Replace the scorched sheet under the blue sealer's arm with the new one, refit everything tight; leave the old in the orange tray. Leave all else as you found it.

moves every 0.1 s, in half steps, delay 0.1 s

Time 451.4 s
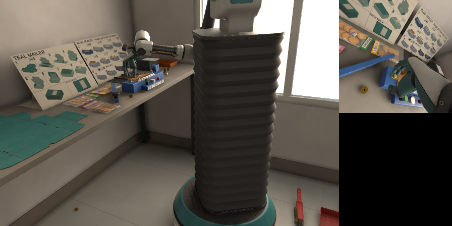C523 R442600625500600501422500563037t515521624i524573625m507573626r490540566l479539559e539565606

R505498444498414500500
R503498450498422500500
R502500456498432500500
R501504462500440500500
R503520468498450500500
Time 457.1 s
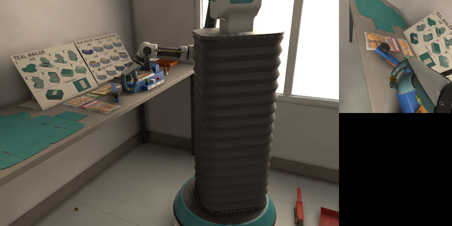C523 R442614609500600500403500475015t515531625i524562625m506560625r490541557l479540552e544567612

R500486498
R502466500i499495498r499501499l500501499
R504448504500494500500t501511497m500494497
R509442515500486500500
R512450525500478500500
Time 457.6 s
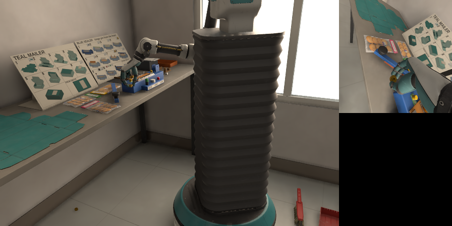C523 R443605610499600500404500471015t516531625i524562625m506560625r490542556l478542551e544566615

R515466536500472500500
R520482546500462500500t500512497r500501500
R525490557500454500500
R526494565500448498500
R530494569498444498500
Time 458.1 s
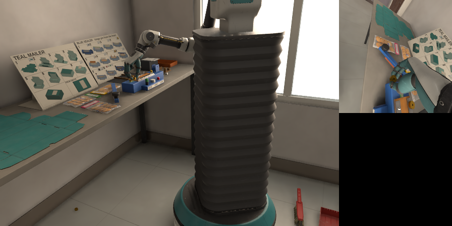C523 R448601623500600501419500441014t516531625i524562625m507560625r490543556l478542551e545561640

R530494571498440500500
R530494571498440500500
R529492573500440500500
R529492573500442500500
R529492573500442500500
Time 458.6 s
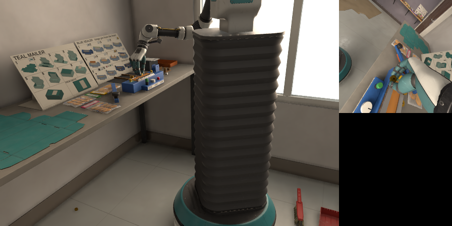C523 R455600641500600500459500409014t516531625i524562625m507560625r490543556l478542551e542546664

R527494573498442498500
R528494571498442498500
R528494567500444500500
R528492563500448500500
R525494555500454500500
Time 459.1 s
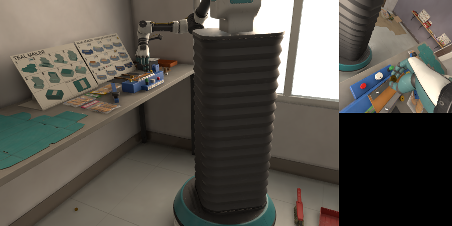C523 R462599658499600499506499400014t516531625i524562625m507560625r490543556l478542551e535539669

R520496542500464498500
R515500532502472498500
R510504521502482500500
R505512509500490500500
R504512502
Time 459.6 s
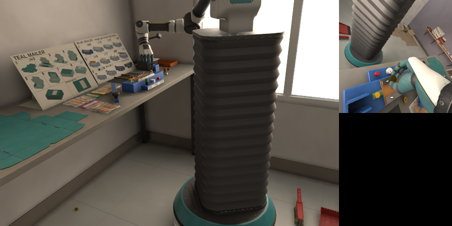C523 R466601666500600499528499404014t516531625i524562625m507560625r490543556l478542551e530539667

R502506498
R502498500502500500500
hold
hold
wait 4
R500504498
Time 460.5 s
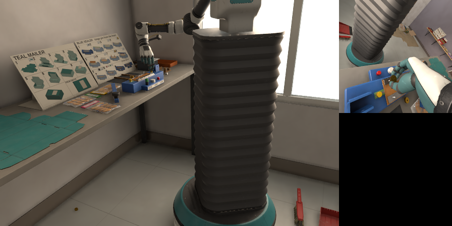C523 R466602666500600499528499404014t516531625i524562625m507560625r490543556l478542551e530539667

R498508498
R498508496
hold
R500500498
R500498498
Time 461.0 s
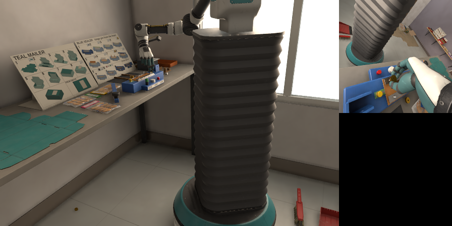C523 R465604666500600499528499404014t516531625i524562625m507560625r490543556l478542551e528540665

R502498496
R505498494
R504498496
R504498500
hold
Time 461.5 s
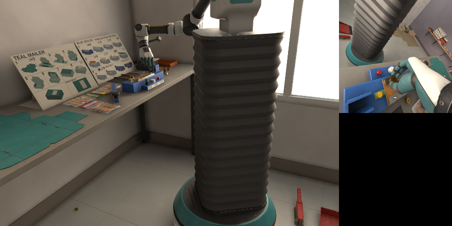C523 R466604666500600499528499404014t516531625i524562625m507560625r490543556l478542551e529541665

R502500502
R500500500
R498500500
R498498496
hold
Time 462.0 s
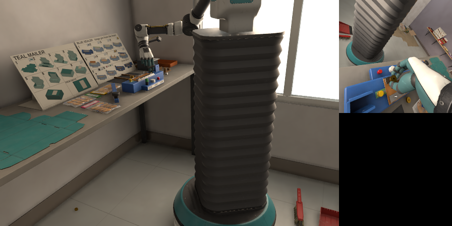C523 R465605667500600499528499404014t516531625i524562625m507560625r490543556l478542551e528541665

R503498494
R502500496
hold
hold
hold
